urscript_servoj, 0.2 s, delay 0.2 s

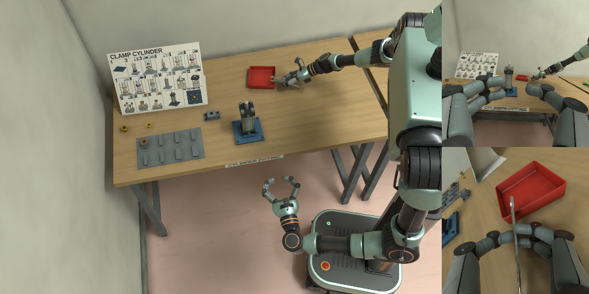R joints -1 34 43 130 -31 10, 477 -533 880, 82 11 -57, -15 -91 -39, 0, tips 0 -10 129, 12 7 131, -12 6 130. L joints -11 11 84 114 -72 -20, 422 94 1081, 37 -92 11, -93 -37 0, 29, tips 0 24 129, 12 -23 131, -12 -23 131. Torso joints 942. Base. Camera 371 761 2317, 19 -52 -84, -97 -21 -9
servoj([-0.0196, 0.5933, 0.7539, 2.2720, -0.5423, 0.1724]) # right
rq_move(255) # right
set_thumb([0.000, -0.010, 0.129]) # right
set_index([0.012, 0.007, 0.131]) # right
set_middle([-0.012, 0.006, 0.130]) # right
servoj([-0.1855, 0.1914, 1.4583, 1.9818, -1.2654, -0.3481]) # left
rq_move(196) # left
set_thumb([0.000, 0.024, 0.129]) # left
set_index([0.012, -0.023, 0.131]) # left
set_middle([-0.012, -0.023, 0.131]) # left
set_torso([0.942])
set_base([0.000, 0.000, 0.0000])

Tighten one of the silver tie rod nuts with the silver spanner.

servoj([-0.0130, 0.5904, 0.7417, 2.2740, -0.5465, 0.1643]) # right
set_thumb([0.000, -0.003, 0.124]) # right
set_index([0.012, 0.003, 0.130]) # right
set_middle([-0.012, 0.001, 0.127]) # right
set_index([0.012, -0.022, 0.131]) # left
set_middle([-0.012, -0.023, 0.130]) # left
set_base([0.000, 0.000, -0.0001])
